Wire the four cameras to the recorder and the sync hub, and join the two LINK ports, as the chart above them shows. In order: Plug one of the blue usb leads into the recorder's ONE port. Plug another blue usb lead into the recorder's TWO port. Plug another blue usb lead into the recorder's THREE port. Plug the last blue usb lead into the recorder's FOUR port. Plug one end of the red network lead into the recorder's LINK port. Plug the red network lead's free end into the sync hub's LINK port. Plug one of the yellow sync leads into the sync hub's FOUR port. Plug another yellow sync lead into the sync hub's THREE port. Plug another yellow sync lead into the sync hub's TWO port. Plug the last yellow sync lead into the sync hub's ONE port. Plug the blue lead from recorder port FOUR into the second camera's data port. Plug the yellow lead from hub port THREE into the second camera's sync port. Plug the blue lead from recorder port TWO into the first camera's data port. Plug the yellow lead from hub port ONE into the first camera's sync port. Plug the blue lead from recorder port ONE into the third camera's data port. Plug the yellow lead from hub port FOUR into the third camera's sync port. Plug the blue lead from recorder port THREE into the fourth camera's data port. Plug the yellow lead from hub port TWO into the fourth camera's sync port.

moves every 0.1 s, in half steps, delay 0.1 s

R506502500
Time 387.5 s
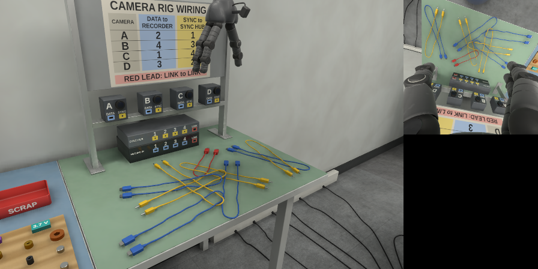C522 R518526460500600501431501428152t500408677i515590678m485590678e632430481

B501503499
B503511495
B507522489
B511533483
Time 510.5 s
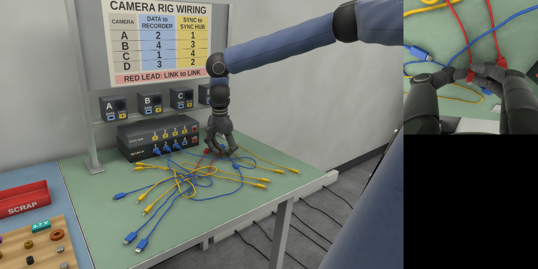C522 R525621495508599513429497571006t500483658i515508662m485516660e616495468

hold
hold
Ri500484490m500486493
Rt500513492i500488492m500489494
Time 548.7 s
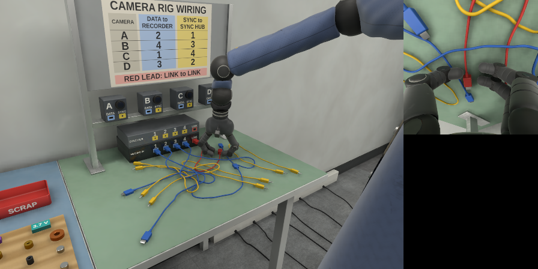C522 R522622497500599515402497521026t500475659i515523660m485524660e618489468

R506496505500486500500t500504500i500495500m500495500
R506498505500486500500t500503500i500495500m500495500e504496500
R506498505502486501500t500503500i500495500m500495500
R505496504502488501500t500503500i500495500m500495500
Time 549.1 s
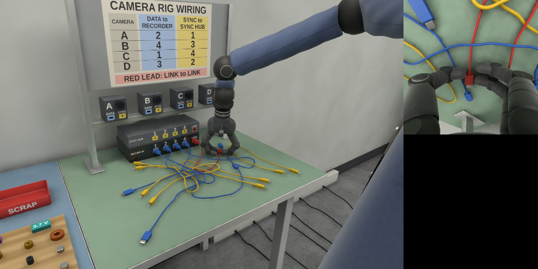C522 R524623499498599515401496511015t500479659i515517660m485517660e620487468

R504496502t500504500i500495500m500495500
R503496499500498500500t500499500i500495500m500500499
Rt500498499i500495500m500501499
Ri500495500
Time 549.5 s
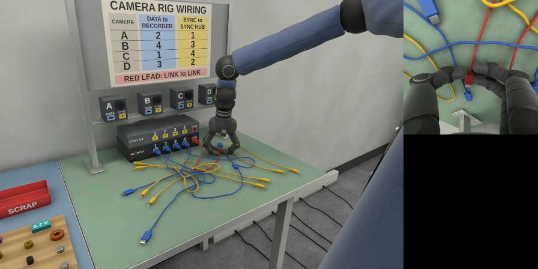C522 R524622499497599515400496508011t500480659i515512660m485516660e621487468

Ri500495500
Ri500495500
Ri500495500
Rt500505498i500498498m500498499
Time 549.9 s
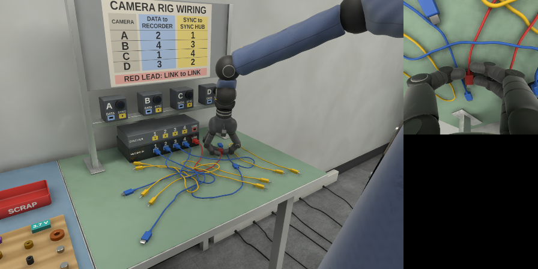C522 R524622499497599515400496508010t500479658i515505660m485517660e621487468

Rt500511496i500495496m500493497
Rt500512496i500494496m500492497
R499494497t500508497i500496498m500493498
R498488499t500508496i500496498
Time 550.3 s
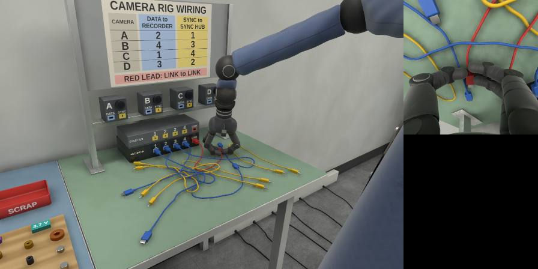C522 R524622499497599515400496508006t500482659i515504659m485517660e621487468

R498480499t500508496i500495498m500492497
R498472499m500492497
R497466501
R497464503
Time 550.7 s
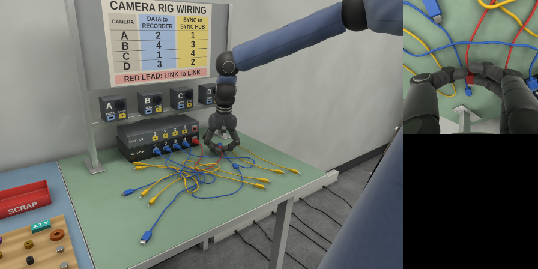C522 R524618500497599515400496508005t500482659i515503659m485516660e621485468

R497476501t500509495i500495497m500491496
hold
hold
R494474493502488496500
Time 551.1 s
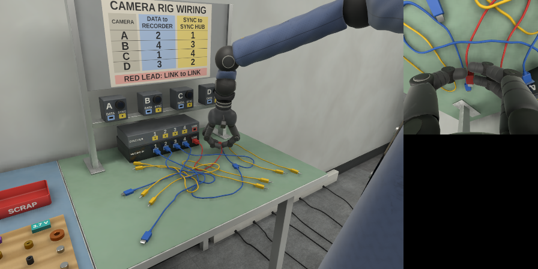C522 R524615500497599515400496508005t500482659i515503659m485516660e622483468

R486450487501474494500e486466496
R471442482501458494500t500511494i500494497e472454494
R458452481503448493500m500490496
R447466491504446491500t500512493i500493496m500489495
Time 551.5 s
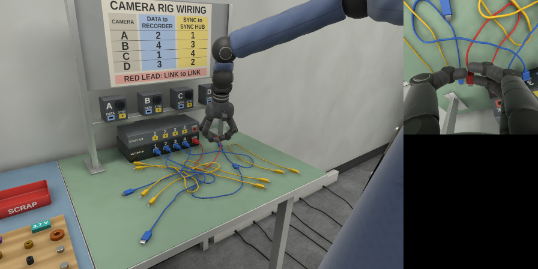C522 R518605497497599516402501479005t500482659i515503659m485516661e617474467

R445482505504454491500t500514492i500492495m500488494
R451494520504468495500t500515491i500491495m500486494
R463500527503482499500t500517490i500490494m500485493
R483500519t500518488i500489493m500484492
